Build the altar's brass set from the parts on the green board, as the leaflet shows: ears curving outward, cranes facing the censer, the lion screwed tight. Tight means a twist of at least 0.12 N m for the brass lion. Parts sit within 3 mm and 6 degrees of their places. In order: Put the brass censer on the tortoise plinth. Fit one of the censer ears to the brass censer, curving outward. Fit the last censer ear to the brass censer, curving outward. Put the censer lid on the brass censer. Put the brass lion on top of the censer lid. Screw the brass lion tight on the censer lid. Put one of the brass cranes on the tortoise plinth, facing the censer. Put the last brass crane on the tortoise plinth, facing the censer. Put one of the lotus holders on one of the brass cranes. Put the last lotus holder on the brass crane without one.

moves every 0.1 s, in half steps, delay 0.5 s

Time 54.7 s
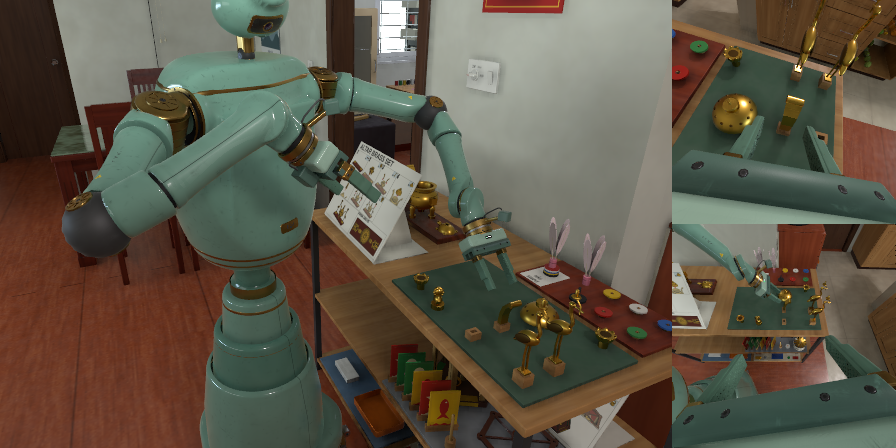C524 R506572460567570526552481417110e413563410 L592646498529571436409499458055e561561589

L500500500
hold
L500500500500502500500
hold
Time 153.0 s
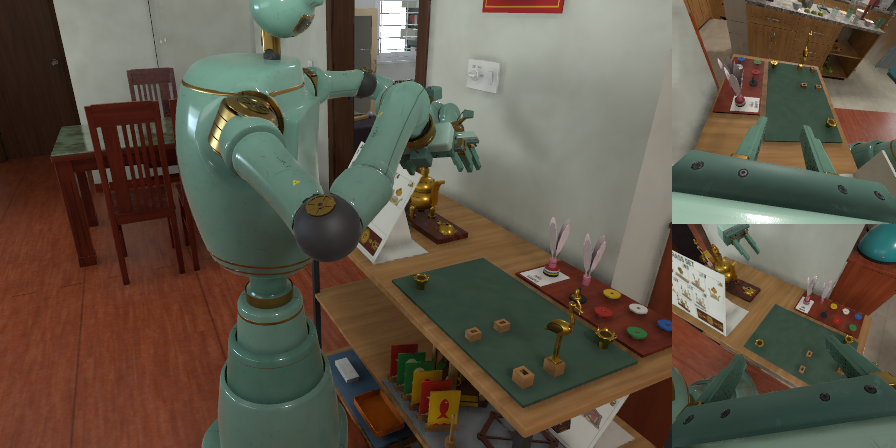C524 R550571491546570555586480453110e494563402 L596605597519553417402500478047e519549650

B526456483
B527455483
B527455483
B526457483
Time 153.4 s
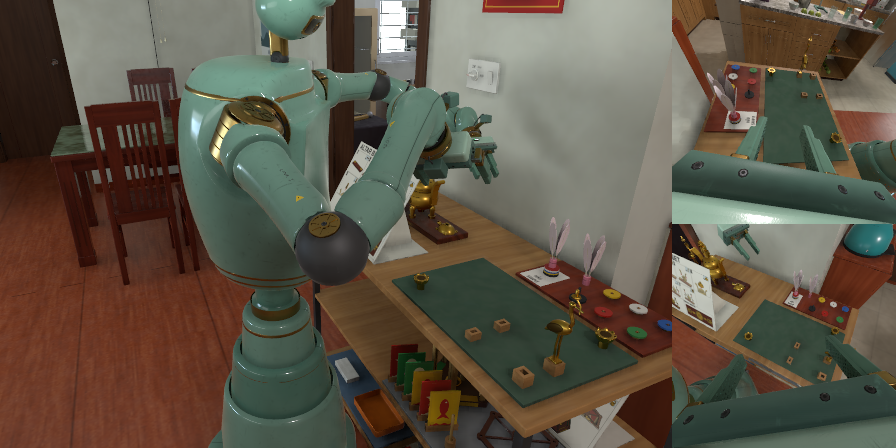C524 R556572471548570553584480450110e496563381 L606605575515553417402500482047e532549628

B525459484
B523462486
B520466487
B517471489
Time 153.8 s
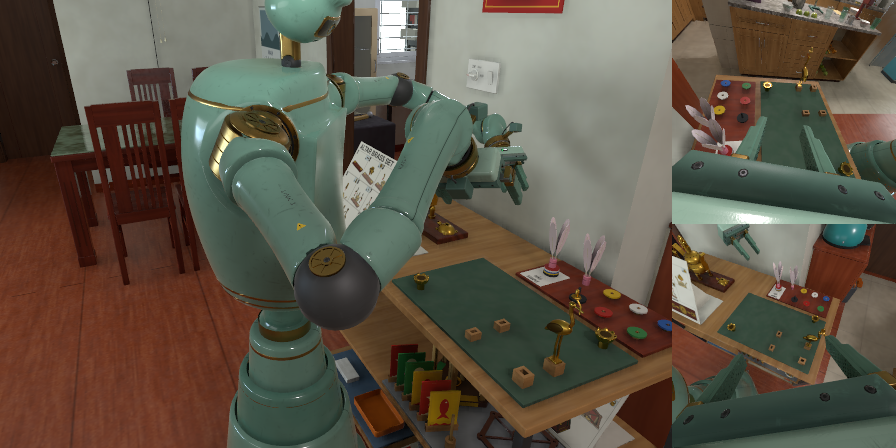C524 R561572444551570551582480446110e497563358 L617605546511553416401500487047e546549603

B514477492
B511484494
B506491496
hold
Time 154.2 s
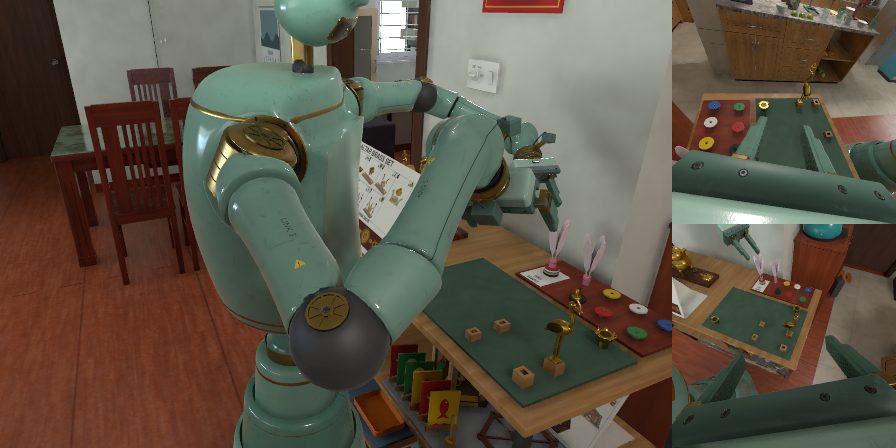C524 R565572420553570549579481442110e497563339 L625605519507554416400500492047e557549581

hold
hold
hold
hold
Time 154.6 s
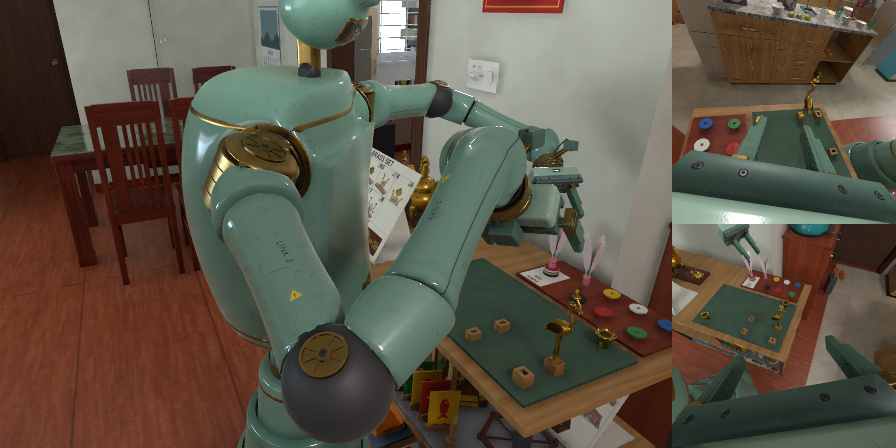C524 R567572408554570547578481440110e497563330 L629605505505554416400500494047e561549571

hold
hold
L494506490500498500509
L487516476500496500500
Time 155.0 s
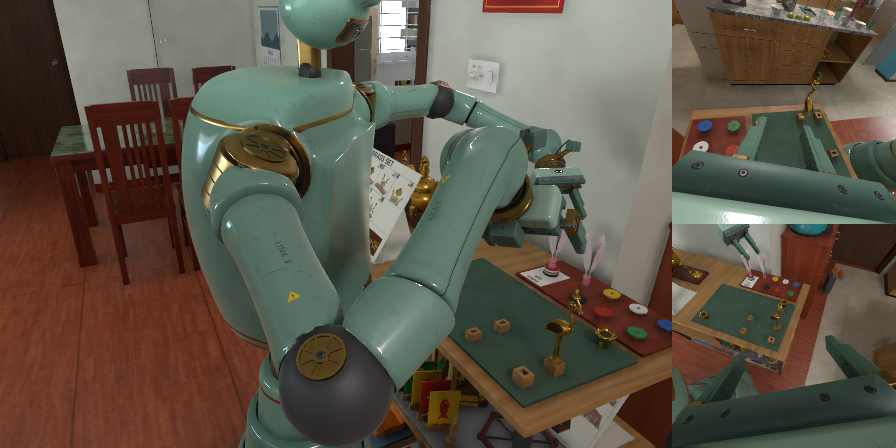C524 R567572408554570547578480440110e497563330 L629605506505553416400500494047e561549571

L478528462500492500500
L473538450502488500500
L464548436502488500500
L459554424500488500500
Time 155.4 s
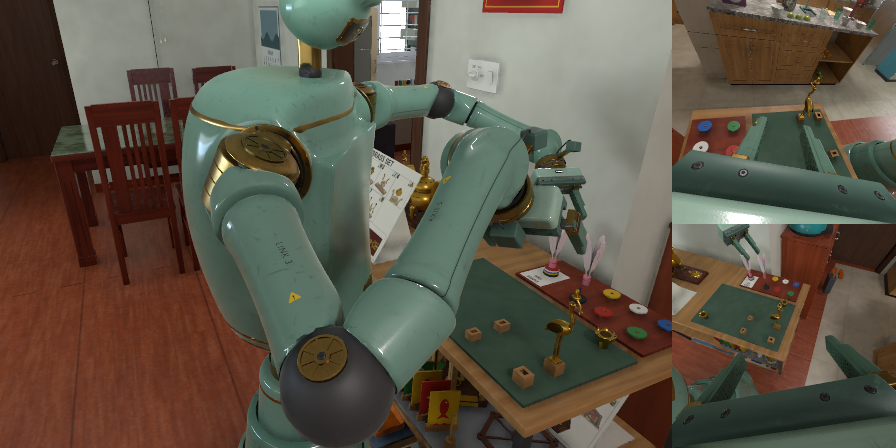C524 R567572408554570547578480440110e497563330 L629605505505553416400501494049e561550571

L456556417500486500500
L456556417500488500500
L456554417500486500500
L459552416502482500500
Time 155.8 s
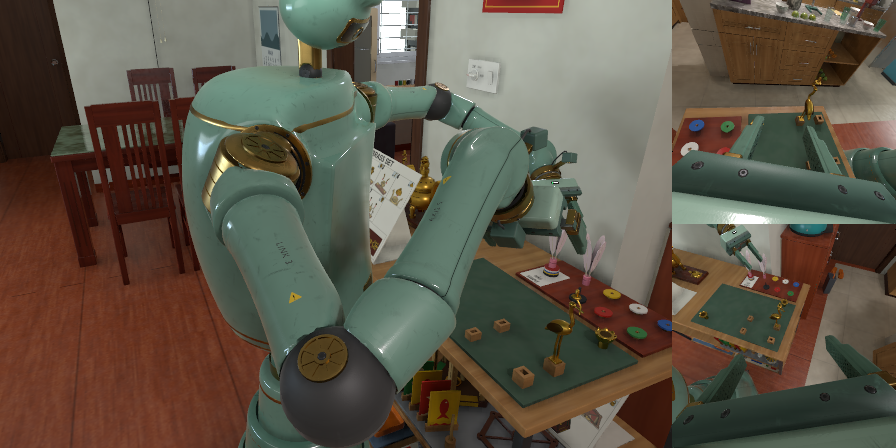C524 R567572408554570547578481440110e497563330 L625611498510554416401500489056e560551572

L465546424502482500500
L472536438500482500500
L480526456500486500500
L488516472500490500500
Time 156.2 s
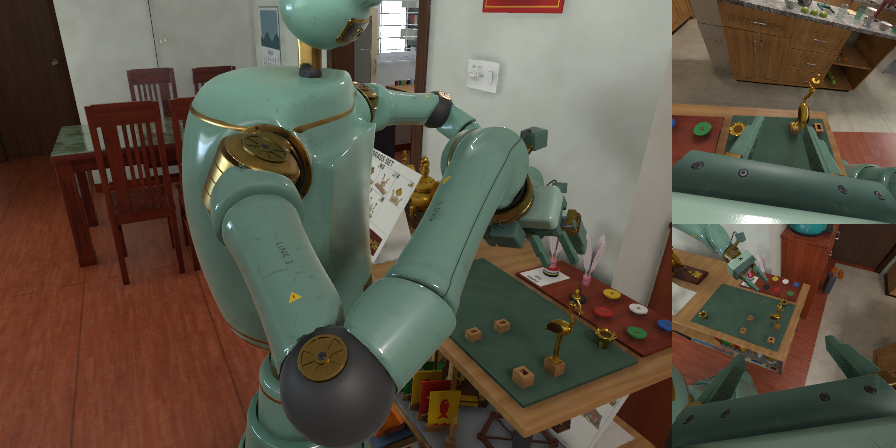C524 R567572408554570547578481440110e497563330 L614625478518554418402500478056e562558568

L495508486500494500500
L496504493
L497502495500498500500
hold
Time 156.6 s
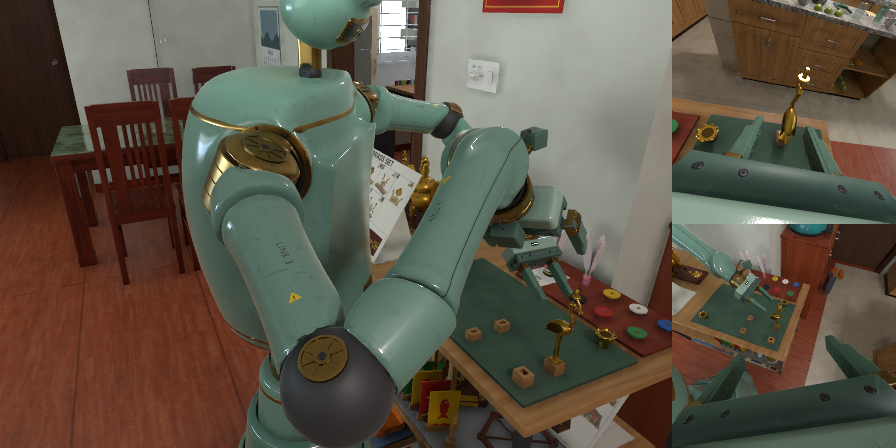C524 R567572408554570547578481440110e497563330 L607634463528555421406499466056e567562560

hold
hold
hold
L503506495
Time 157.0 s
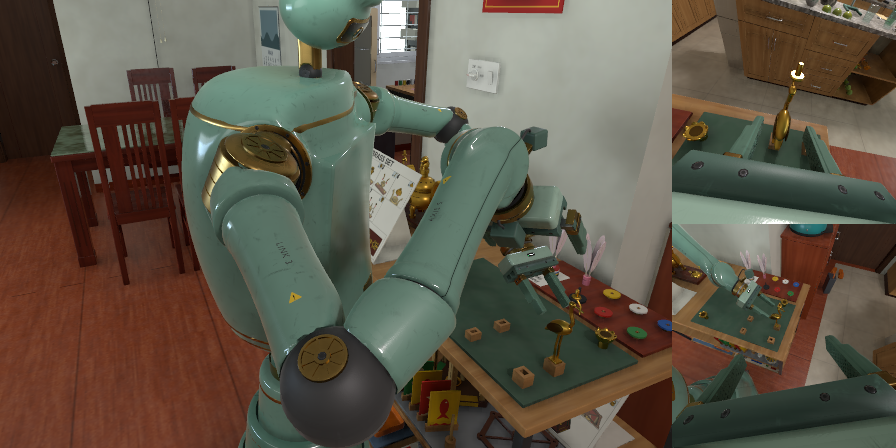C524 R567572408554570547578481440110e497563330 L606636460531555423408499462056e568563558

L507514489
L508524483
L510528478
L511530480500500498500
L509526480
L507524481
